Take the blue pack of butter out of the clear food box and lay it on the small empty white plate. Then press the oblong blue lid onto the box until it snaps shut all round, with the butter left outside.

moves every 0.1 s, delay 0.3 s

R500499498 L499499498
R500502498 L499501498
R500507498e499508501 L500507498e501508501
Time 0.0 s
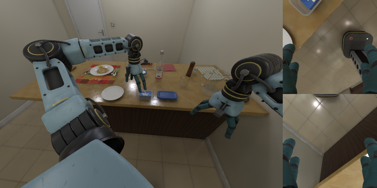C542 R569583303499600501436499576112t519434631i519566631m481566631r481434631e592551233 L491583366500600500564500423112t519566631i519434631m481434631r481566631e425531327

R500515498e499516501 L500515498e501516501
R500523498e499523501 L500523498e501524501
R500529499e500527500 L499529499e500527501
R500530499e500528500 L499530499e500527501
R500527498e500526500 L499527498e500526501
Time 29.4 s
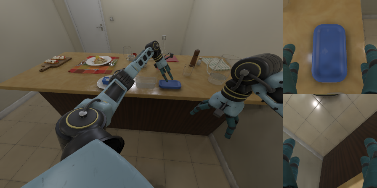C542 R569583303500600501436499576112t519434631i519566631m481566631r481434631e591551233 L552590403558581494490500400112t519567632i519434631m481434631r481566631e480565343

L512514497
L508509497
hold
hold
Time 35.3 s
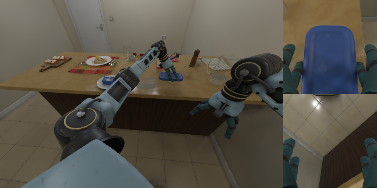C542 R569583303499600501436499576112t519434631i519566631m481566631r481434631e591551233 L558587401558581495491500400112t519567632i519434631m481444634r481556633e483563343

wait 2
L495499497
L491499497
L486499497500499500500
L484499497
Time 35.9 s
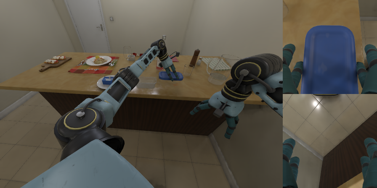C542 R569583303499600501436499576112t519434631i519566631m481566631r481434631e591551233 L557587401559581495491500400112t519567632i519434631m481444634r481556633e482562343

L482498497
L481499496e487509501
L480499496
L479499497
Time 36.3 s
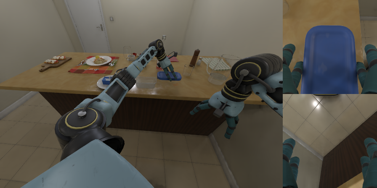C542 R569583303499600501436499576112t519434631i519566631m481566631r481434631e591551233 L553587401559581495492501400112t519567632i519434631m481444634r481556633e476565344

L478499497
L477499497
L476499497
L476499498
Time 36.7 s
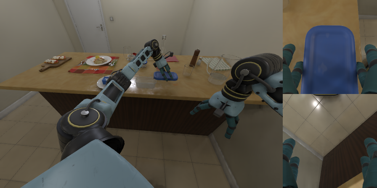C542 R569583303499600501436499576112t519434631i519566631m481566631r481434631e591551233 L547586401559581496492501400112t519567632i519434631m481444634r481556633e472568344

L476500498
L476500498
L476499498
L476499498
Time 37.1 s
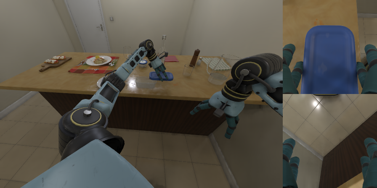C542 R569583303499600501436499576112t519434631i519566631m481566631r481434631e592551233 L538586400559581496492501400112t519567632i519434631m481444634r481556633e463569344

L476499498
L477499498
L477500499500499500500
L478500499
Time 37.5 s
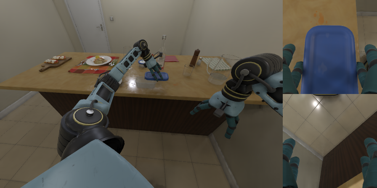C542 R569583303499600501436499576112t519434631i519566631m481566631r481434631e592551233 L529586400559581496492501400112t519567632i519434631m481444634r481556633e455570343

L480500499
L481501499
L483502499
L484504499
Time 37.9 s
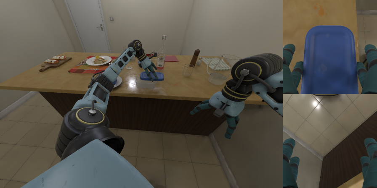C542 R569583303499600501436499576112t519434631i519566631m481566631r481434631e592551233 L522587401559581496493501400112t519567632i519434631m481444634r481556633e450570342

L486504499
L488504500
L492502499
hold
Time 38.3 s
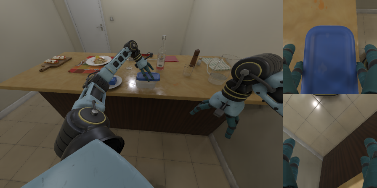C542 R569583303499600501436499576112t519434631i519566631m481566631r481434631e592551233 L515588401559581496493500400112t519567632i519434631m481444634r481556633e444569341

hold
hold
hold
L499500499
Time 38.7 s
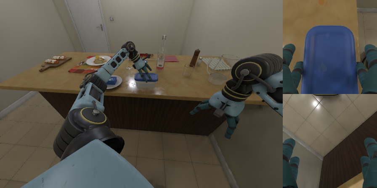C542 R569583303499600501436499576112t519434631i519566631m481566631r481434631e592551233 L513589401559581496493500400112t519567632i519434631m481444634r481556633e443569340

L499501500500501500500
L499502501
L500502500
L500502499
L500502498
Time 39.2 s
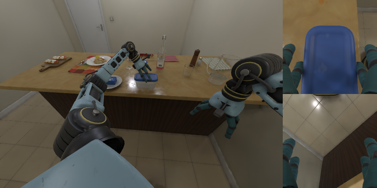C542 R569583303500600501436499576112t519434631i519566631m481566631r481434631e592551233 L513590402559581495492500400112t519567632i519434631m481444634r481556633e444569340

L499503498
L499503498
L499503498
L499503498
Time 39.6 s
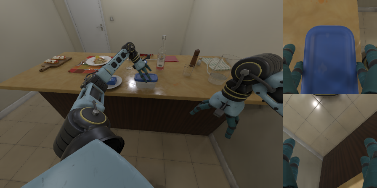C542 R569583303499600501436499576112t519434631i519566631m481566631r481434631e592551233 L513591402559581495492500400112t519567632i519434631m481444634r481556633e444569340

L500503498
L500503498
L500503498
L499503498
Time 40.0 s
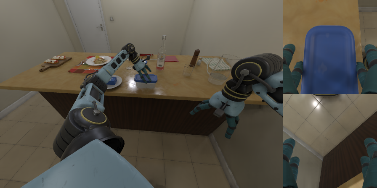C542 R569583303499600501436499576112t519434631i519566631m481566631r481434631e592551233 L512592402559581495492500400112t519567632i519434631m481444634r481556633e443569340

L499503498
L499503498
L500503498
L500503498
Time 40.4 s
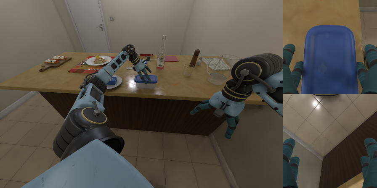C542 R569583303499600501436499576112t519434631i519566631m481566631r481434631e592551233 L512594402559581495492500400112t519567632i519434631m481444634r481556633e443570340

L500503498
L499503499
L499503499
L499503498
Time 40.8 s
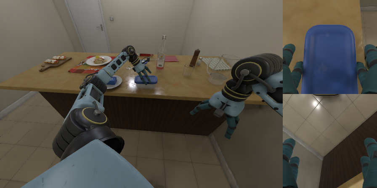C542 R569583303499600501436499576112t519434631i519566631m481566631r481434631e592551233 L512595402559581495492500400112t519567632i519434631m481444634r481556633e443570340

L500503498
L500499498
hold
hold
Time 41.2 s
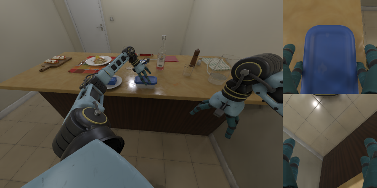C542 R569583303499600501436499576112t519434631i519566631m481566631r481434631e592551233 L512596402559581495492500400112t519567632i519434631m481444634r481556633e442571340

hold
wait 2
Lm500504501r500497501
L500498498m500501500r500499500
L500495498m500499500r500501500
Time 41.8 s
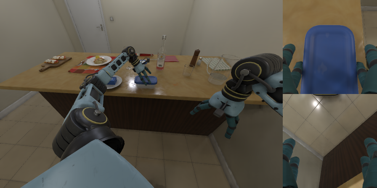C542 R569583303499600501436499576112t519434631i519566631m481566631r481434631e592551233 L512596402559581495492500400112t519567632i519434631m481444633r481556633e443570340

L499490498
L499486498
L499483498
L500484498m500496500r500504500
L500486498m500494499r500506499
L500491498m500493498r500507498
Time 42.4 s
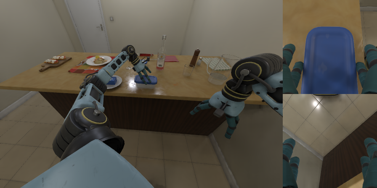C542 R569583303499600501436499576112t519434631i519566631m481566631r481434631e592551233 L512593402559581495492500400112t519567632i519434631m481442633r481557633e443570340

Lm500495498r500505498
Lr500504498
Lm500498499
hold
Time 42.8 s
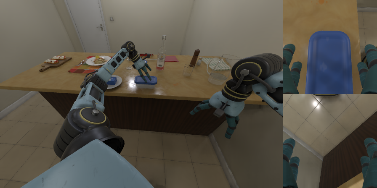C542 R569583303499600501436499576112t519434631i519566631m481566631r481434631e592551233 L512589402559581495492500400112t519567632i519434631m481438633r481562633e444568341

L500499498500499500500t500494500i500505500m500504500r500495500
L500499498499497502500t500490499
L499498498498494503500i500505500m500505500r500495500
L499497498496492504500t500497499i500505500m500504500r500495500
L499497498496490505500t500498500i500505500m500504500r500496500
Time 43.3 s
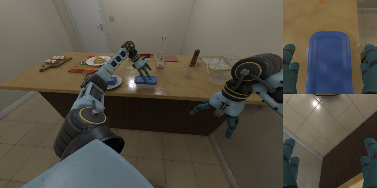C542 R569583303499600501436499576112t519434631i519566631m481566631r481434631e592551233 L512589402559581496492500400111t519563632i519436631m481436631r481563631e444568341

L499497498495489505500t500499500m500504500
L499497498495488506500t500492501i500508502m500508502r500491502
L499497498494487506500t500499500i500501500m500502500r500499500
L499498498494486507500t500501500m500500499
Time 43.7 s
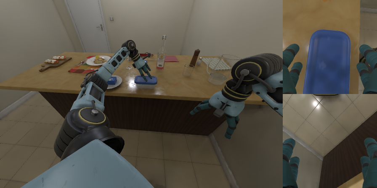C542 R569583303500600501436499576112t519434631i519566631m481566631r481434631e592551233 L512588402555584498503495400099t519557631i519442631m481442632r481557631e445568341

L499498498493485507500
L499498498493485507500
L499498498493485508500
L499498498493484508500
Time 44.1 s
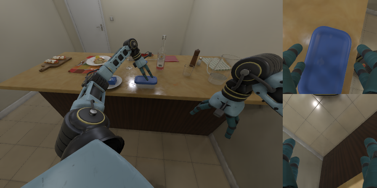C542 R569583303500600501436499576112t519434631i519566631m481566631r481434631e592551233 L512588402548588500520489403094t519555631i519445632m481445632r481555632e446567342

L499498498493483509500
L498498498493483509500
L499498498492483509500
L499498498493483508500
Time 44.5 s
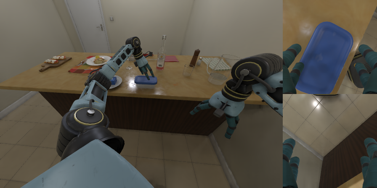C542 R569583303500600501436499576112t519434631i519566631m481566631r481434631e592551233 L511588402540592500539483410096t519556631i519444631m481444631r481556631e450566343

L499499498494482508500
L499500498496481508500
L499500498497481508500
L500500498497481507500
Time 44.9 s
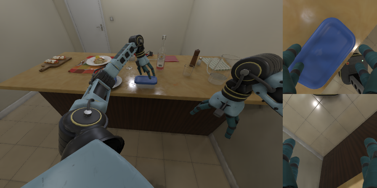C542 R569583303500600501436499576112t519434631i519566631m481566631r481434631e592551233 L510587402530595498559480422096t519556631i519444631m481444631r481556631e455565344

L499502498498481507500
L499503498498481507500
L499503498499482507500
L500502498499482506500
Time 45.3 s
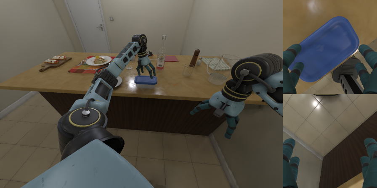C542 R569583303500600501436499576112t519434631i519566631m481566631r481434631e592551233 L510588402521598500578483439096t519556631i519444631m481444631r481556631e457564344

L500503498498483506500
L499504498498484506500
L499504498498485506500e507496501
L500504498499486505500
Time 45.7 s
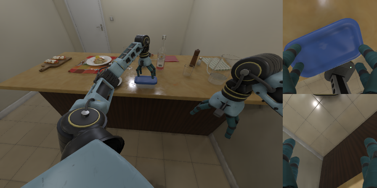C542 R569583303500600501436499576112t519434631i519566631m481566631r481434631e592551233 L509589402513599502591489459096t519556631i519444631m481444631r481556631e459564345

L499503498499486505500
L499503498499487505500
L499503498499489504500
L500503499499491503500
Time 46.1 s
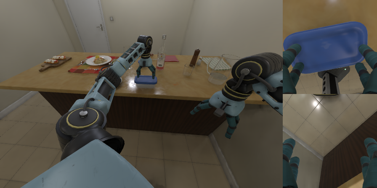C542 R569582303500600501436499577112t519434631i519566631m481566631r481434631e591550233 L509590402506600501597495477096t519556631i519444631m481444631r481556631e461562345

L500501499500494502500
hold
hold
hold
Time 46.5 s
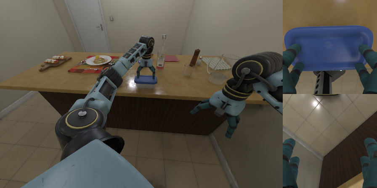C542 R569582303500600501436499576112t519434631i519566631m481566631r481434631e591550233 L509592402501600500600499491096t519556631i519444631m481444631r481556631e464562345

L500500498
L500501498
L500502498
L499503498
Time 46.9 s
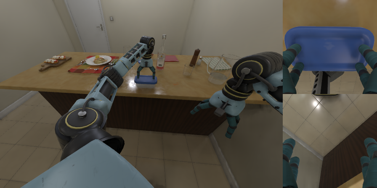C542 R569582303499600501436499576112t519434631i519566631m481566631r481434631e591550233 L509592402500600500600500492096t519556631i519444631m481444631r481556631e464562345

L499503498
L499503498
L500503498
L500503498
